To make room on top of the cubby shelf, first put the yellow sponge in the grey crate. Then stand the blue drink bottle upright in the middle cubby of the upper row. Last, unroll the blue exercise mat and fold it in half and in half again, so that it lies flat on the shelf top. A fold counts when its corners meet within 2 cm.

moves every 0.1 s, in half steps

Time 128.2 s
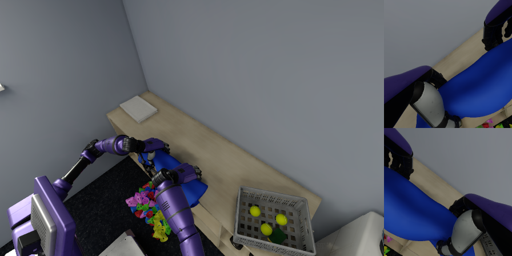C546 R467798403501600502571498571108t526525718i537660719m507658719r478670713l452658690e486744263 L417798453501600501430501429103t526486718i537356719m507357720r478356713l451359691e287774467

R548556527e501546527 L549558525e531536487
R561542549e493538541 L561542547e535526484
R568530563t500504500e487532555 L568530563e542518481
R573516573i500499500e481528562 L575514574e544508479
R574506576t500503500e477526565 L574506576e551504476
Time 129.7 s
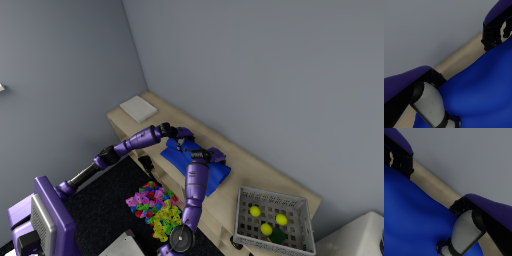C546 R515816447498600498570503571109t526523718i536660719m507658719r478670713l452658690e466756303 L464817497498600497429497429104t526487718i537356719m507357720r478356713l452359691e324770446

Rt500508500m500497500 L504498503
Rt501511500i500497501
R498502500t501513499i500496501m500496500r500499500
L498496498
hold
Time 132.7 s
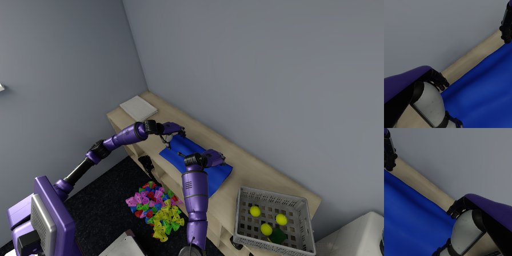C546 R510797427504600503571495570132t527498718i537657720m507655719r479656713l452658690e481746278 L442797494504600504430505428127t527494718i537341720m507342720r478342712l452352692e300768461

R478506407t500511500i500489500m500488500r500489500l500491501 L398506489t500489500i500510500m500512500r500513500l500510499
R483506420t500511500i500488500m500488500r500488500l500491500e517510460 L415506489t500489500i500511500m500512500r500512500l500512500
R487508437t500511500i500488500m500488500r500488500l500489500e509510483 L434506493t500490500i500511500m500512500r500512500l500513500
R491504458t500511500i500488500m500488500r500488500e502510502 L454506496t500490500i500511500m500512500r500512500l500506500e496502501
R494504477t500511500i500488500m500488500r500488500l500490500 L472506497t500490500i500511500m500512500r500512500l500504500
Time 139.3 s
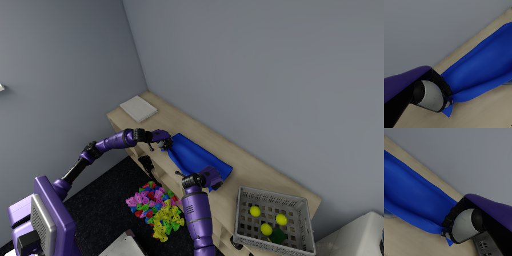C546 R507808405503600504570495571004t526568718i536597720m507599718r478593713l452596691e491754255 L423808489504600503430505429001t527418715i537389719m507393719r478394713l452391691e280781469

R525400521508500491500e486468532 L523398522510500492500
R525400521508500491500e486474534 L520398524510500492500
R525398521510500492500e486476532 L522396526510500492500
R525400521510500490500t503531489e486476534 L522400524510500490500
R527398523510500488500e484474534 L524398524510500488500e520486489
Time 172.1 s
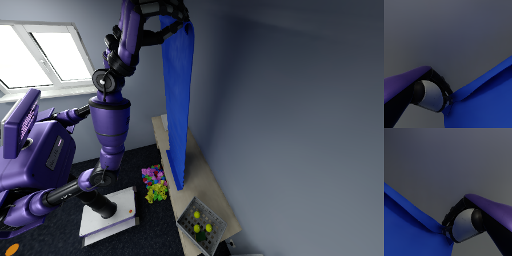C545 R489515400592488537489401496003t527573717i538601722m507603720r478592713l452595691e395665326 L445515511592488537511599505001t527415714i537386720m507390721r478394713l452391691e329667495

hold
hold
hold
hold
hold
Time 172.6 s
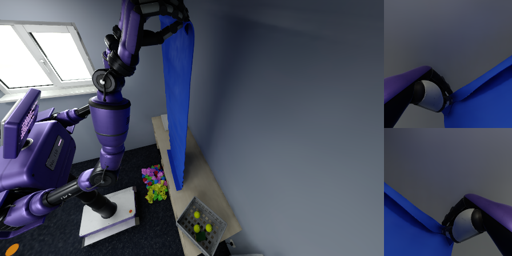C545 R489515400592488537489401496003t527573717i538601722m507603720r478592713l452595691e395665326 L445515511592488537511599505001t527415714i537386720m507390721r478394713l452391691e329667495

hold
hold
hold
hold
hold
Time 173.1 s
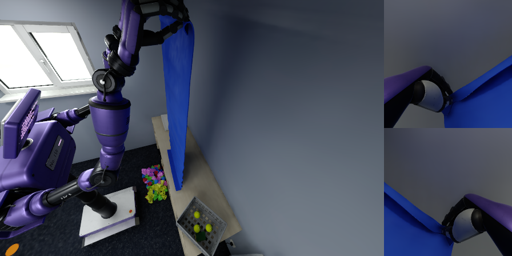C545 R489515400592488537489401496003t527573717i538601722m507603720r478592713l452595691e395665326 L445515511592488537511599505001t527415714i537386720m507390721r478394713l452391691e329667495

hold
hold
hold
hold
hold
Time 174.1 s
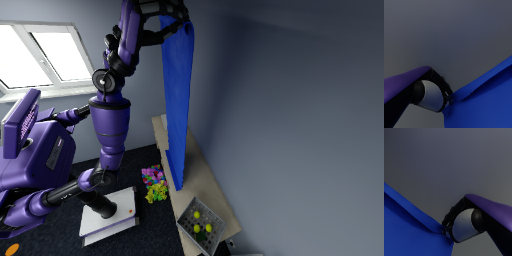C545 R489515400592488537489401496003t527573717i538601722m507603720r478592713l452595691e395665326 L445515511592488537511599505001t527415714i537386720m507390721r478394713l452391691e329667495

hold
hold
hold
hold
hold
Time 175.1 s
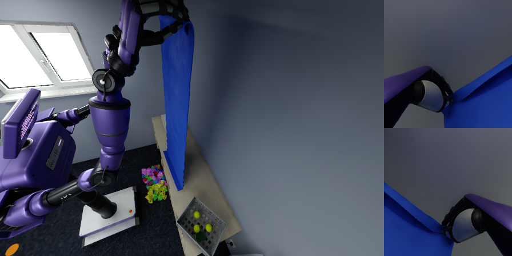C545 R489515400592488537489401496003t527573717i538601722m507603720r478592713l452595691e395665326 L445515511592488537511599505001t527415714i537386720m507390721r478394713l452391691e329667495

hold
hold
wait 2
R488492493 L487494497
R484492492 L481494496
R476494487 L474492494
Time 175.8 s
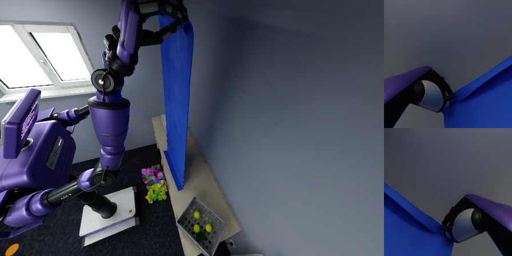C545 R488515399592488537489401496003t527573717i538601722m507603720r478592713l452595691e396665326 L444515511592488537512599505001t527415714i537386720m507390721r478394713l452391691e329667495

R468494485 L467492490
R460492481 L459492485
R454492478e505508495 L453492483e496504515
R451492477e508504482 L451492483e486500534
R450492479e509498469 L449492486e483498539
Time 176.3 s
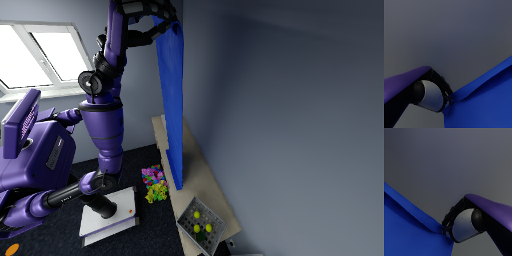C545 R478515395592487536488401495003t527573717i538601722m507603720r478592713l452595691e398668323 L433515507592487537513599504001t527415714i537386720m507390721r478394713l452391691e327669500

R450490481500500500500e509494461 L449494486e481496540
R452492481e509492459 L451494483e478494538
R454494478e508492455 L453494483e476490539
R454494478e508492457 L453494483e476490537
R452492479e505496470 L453492483e483496525
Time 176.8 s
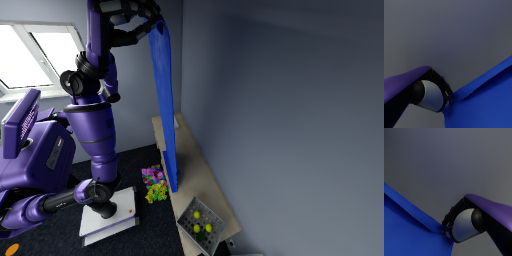C545 R468515391593487536488401495003t527573717i538601722m507603720r478592713l452595691e400666310 L423515503592486538513599504001t527415714i537386720m507390721r478394713l452391691e321668511

R452492481e504504483 L451492483
R453494483e503506495 L451494485
R452494481e503508497 L451494485
R452494481e503508497 L451494483
R452492479e503508497 L450492481
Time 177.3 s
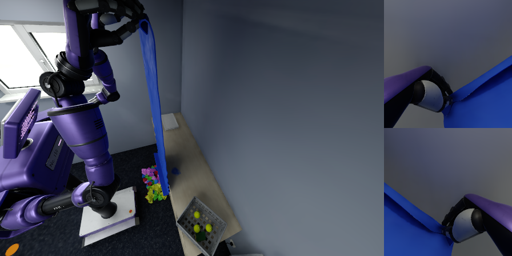C545 R456515386592488537489401495003t527573717i538601722m507603720r478592713l452595691e401665305 L412515498592487537512599505001t527415714i537386720m507390721r478394713l452391691e318667515

R452492479e503508497 L450492481
R452494479 L451492483
R452494481 L451492483
R455494482 L453496485
R459504483 L459504485
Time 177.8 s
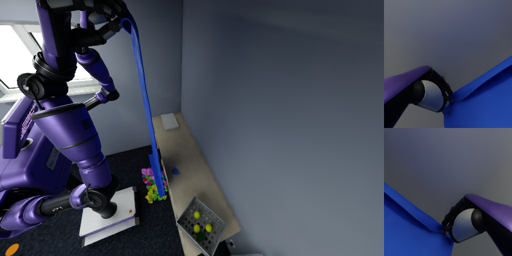C545 R444515381592488537489401495003t527573717i538601722m507603720r478592713l452595691e401664303 L399515493592487537512599505000t527415714i537386720m507390721r478394713l452391691e316666516

R463516484 L464516488
R472532488 L473532490
R484546492e520558491 L484548492
R498562499e523570492 L496562499
R509570502e523578492 L509570504e510576522
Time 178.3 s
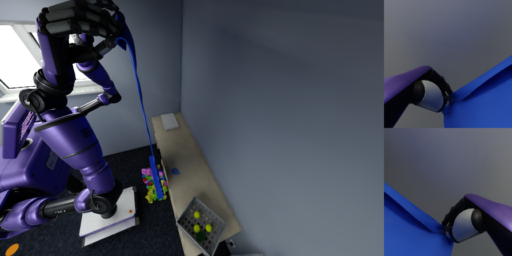C545 R439529379592487537488401495003t527573717i538601722m507603720r478592713l452595691e404673300 L394528491592486537513599505001t527415714i537386720m507390721r478394713l452391691e317676520

R525566508e520578499 L525566510
R539558515e517574502 L539558517499500502500
R557548521e512562507 L557548521499500504500
R570538526499500502500e509556512 L568538527
R579532528499500502500e506548517 L577532531499500502500
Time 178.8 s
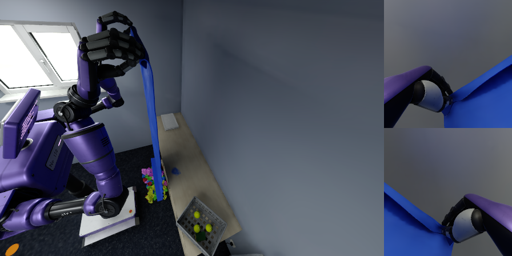C545 R454543385592489537490401496003t527573717i538601722m507603720r478592713l452595691e408687300 L409543497592488537511599504001t527415714i537386720m507390721r478394713l452391691e319690524

R581532530e505544519 L580532532
R581532530500500502500e504544524 L580530532498500500500
R581532530e503542528 L580530532
R579528530e501540529 L580530532500500500500
R582532532500502500500e499538529 L580532532
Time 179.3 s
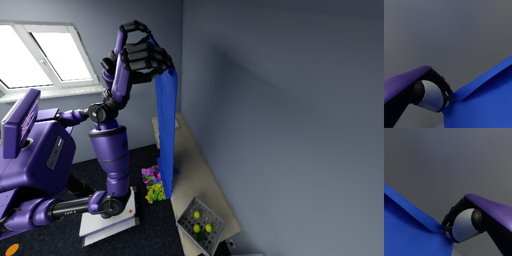C545 R477553395593492537493400497003t527573717i538601722m507603720r478592713l452595691e409694303 L433553506593492537508600503001t527415714i537386720m507390721r478394713l452391691e321697522

R586530533e497532538 L583530536498498499500
R588528532500500500500e496524542 L587528537498498499500
R590530534e494518545 L588530534498500500500e517506475
R590528532502500500500e492512551 L588528534500500500500
R590530532500500502500e489506556 L585526537500500500500
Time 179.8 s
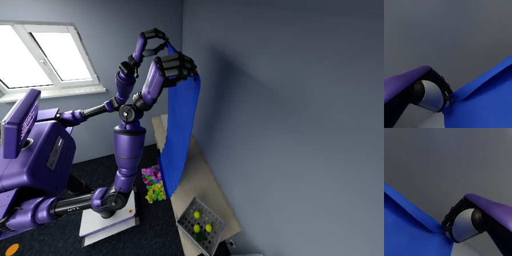C545 R501561404593495537495400499003t527573717i538601722m507603720r478592713l452595691e408696309 L456561516593495537505600502001t527415714i537386720m507390721r478394713l452391691e324698518

R588530534500500502500e486498563 L587528537498500500500
R588532530502502501500e483496566 L585532537498500500500
R585536527502502501500 L580538534498500500500
R578546524500502502500 L573546532496498501500
R569554520500502502500 L565552532497498503500
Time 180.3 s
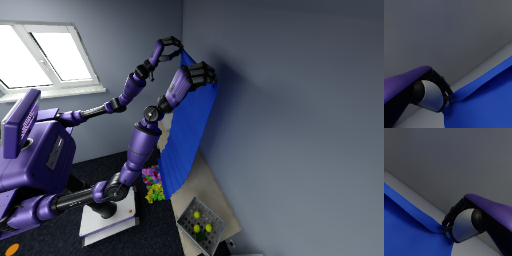C545 R528574415593501537501400501003t527573717i538601722m507603720r478592713l452595691e405694319 L484574527593501537499600500001t527415714i537386720m507390721r478394713l452391691e329695509

R559562515501502504500 L557562530497498503500
R554568512499502506500 L546568530495498503500
R552572510499502506500 L544576528495498505500
R549576509500502508500 L540574529495498505500
R547582507498502509500e484498543 L538574528496496507500
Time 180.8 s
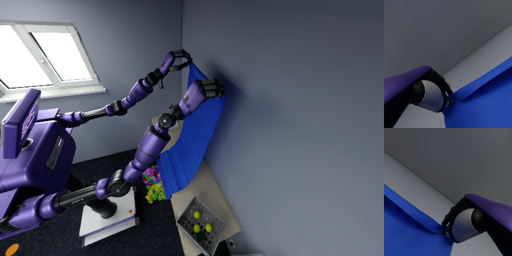C545 R545596422592509537509400503003t527572717i538601722m507603720r478592713l452595691e404698325 L501596534593509536492600497001t527415714i537387720m507390721r478394713l452391691e332700504

R544578502498504509500e483492541 L535576526494496510500
R539576499497504511500 L528574524494496510500
R533574500497502513500 L522570523494498510500
R524564496497502511500 L513562521494498510500
R517550494498502509500 L505548521496498507500
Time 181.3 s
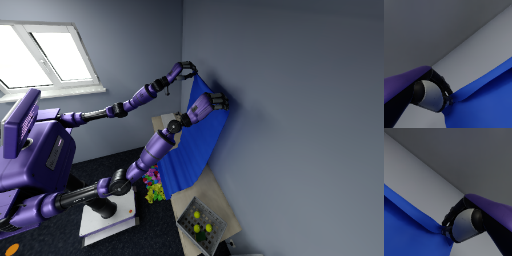C545 R558620427591520536519402508003t527572717i538600722m507602720r478592713l452595691e403702328 L513620538591520536482598492001t527416714i537387720m507390721r478394713l452391691e334703500

R508528490499502506500 L496528515497498505500
R499512486499502504500 L488510511497498503500e508458475
L480494509e510458473
R485486479
L477484506
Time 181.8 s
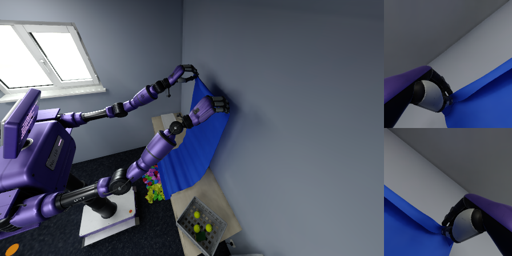C545 R560625428590524536522403509003t527572717i538600722m507602720r478592713l452595691e402702329 L515625539590523536479597491001t527416714i537387720m507390720r478394713l452391691e334703500

hold
hold
hold
hold
R487494479 L476492510
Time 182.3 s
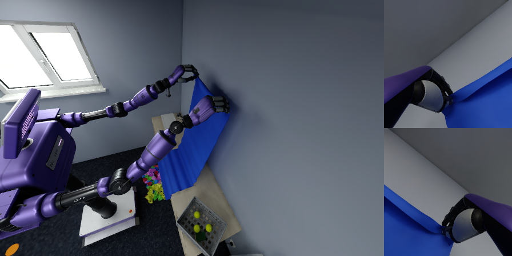C545 R560625428590524536522403509003t527572717i538600722m507602720r478592713l452595691e402701329 L515625539590524536478597491001t527416714i537387720m507390720r478394713l452391691e334702500

R489506480502502500500 L478504511500498498500
R496526484500502502500 L485524516498496500500
R503542487500502502500 L491542521499496502500
R507564488499502504500 L493564520497498503500
R508578490499502504500 L492576525497498503500
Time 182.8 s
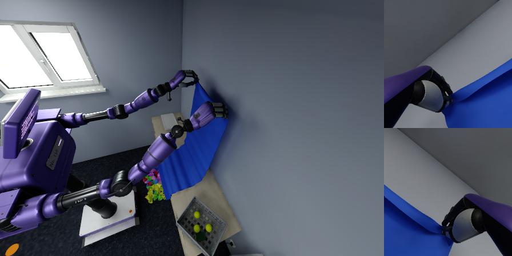C545 R562638430589528535526404511003t527572717i538600722m507602719r478592713l452595691e403708329 L517638540589528536475596489001t527416714i537387720m507390720r478394713l452391691e334709501

R505582488499502504500 L494584526497498505500
R504586493499502506500e489510529 L494584526497498505500
R506586490499504506500e488506528 L495586524497498505500
R508586490498502507500e487502532 L495586522498498507500
R506592490496502507500e486506534 L495592520496498507500
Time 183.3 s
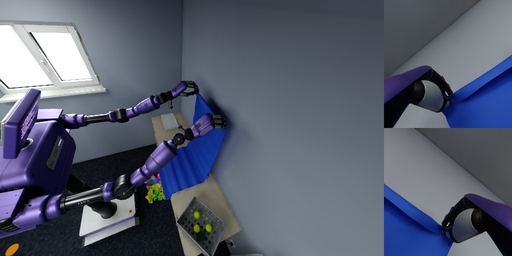C545 R566668432587535534533406513003t527572717i538600722m507602719r478592713l452595691e402721329 L520668545587535535467594487001t527416714i537387719m507391720r478394713l452391691e332723503

R503590489498502507500e487508530 L492586518495498505500
R499592486498502507500 L491590514498498507500
R498592484498502507500 L487590513498498507500
R496590483498502507500 L486588512497498505500e507508480
R494590485498502507500 L484588510497498505500e511510477
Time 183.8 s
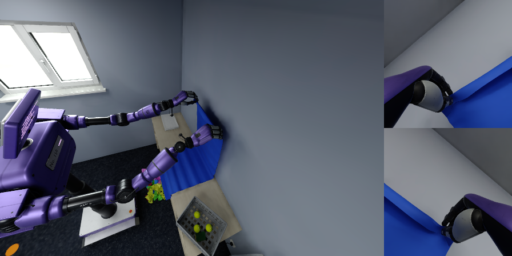C545 R566697433584542533539409515003t527571718i538600721m507601719r478592713l452595691e400736327 L522697545584542534462591484001t527416714i537387719m507391720r478394713l452391691e329737503

R486584483498502507500 L477584508498498507500e507518478
R474578479498502507500 L467578500496498507500e499526486
R460566471498502507500 L451568493498498507500e487538499
R443558468498500507500 L438556480498500507500e478544511
R428550466496500507500 L425550477498500507500e469550518
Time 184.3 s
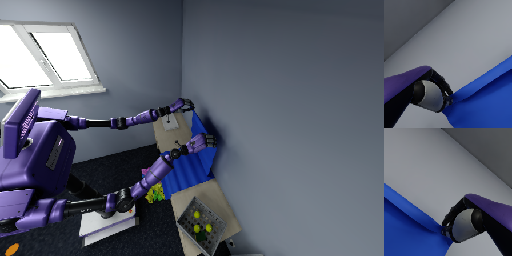C545 R556720429582548532545412517003t527571718i538600721m507601719r478592713l452595691e397755319 L511719541582547533457588481001t527416714i537387719m507391720r478394713l452391691e320756508

R419546464496500507500 L415546471498502507500e462554522
R413542465496498507500 L412546470498502509500e458550522
R413544463496498507500 L411546470498500509500
R414544461496500507500e483542457 L412544468498500509500
R415544463496500509500 L412542468496502509500
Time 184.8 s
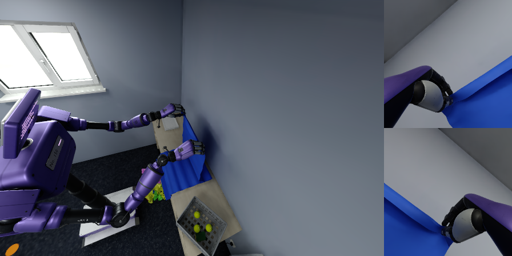C545 R532733419580551532548414518003t527571718i538600721m507601719r478592713l452595691e390777301 L487732532580551532453586480001t527416714i537387719m507391720r478394713l452391691e302777514

R415542465494500510500 L412542470496502509500
R418540466 L415540471498500509500e461526518
R429534472496500507500 L428536476498500509500e469518516
R446528474496500507500 L444528481498500509500
R465518482 L462518487
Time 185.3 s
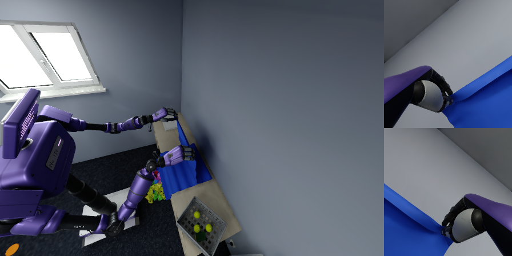C545 R513743411578555531551416520003t527571718i538599721m507601719r478592713l452595691e381790289 L468743524578555531449584479001t527416714i537388719m507391720r478394713l452391691e287789518

R479512489495500505500 L474508494
R488502493 L485502499
hold
hold
hold
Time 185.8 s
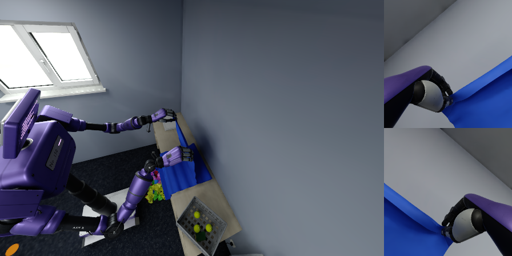C545 R511744411576557530553418521003t527571718i538599721m507601719r478592713l452595691e380791288 L466744523577556530448583479001t527416714i537388719m507391720r478394713l452391691e285790519

hold
hold
hold
hold
hold
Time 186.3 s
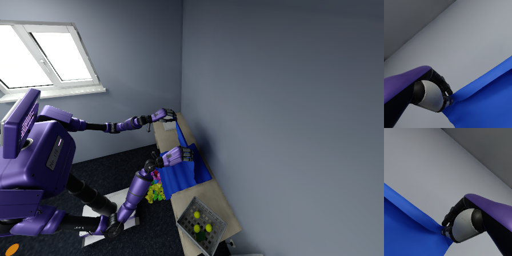C545 R511744411576557530553418521003t527571718i538599721m507601719r478592713l452595691e381790287 L466744523577557530447582479001t527416714i537388719m507391720r478394713l452391691e285790519

hold
hold
hold
hold
hold
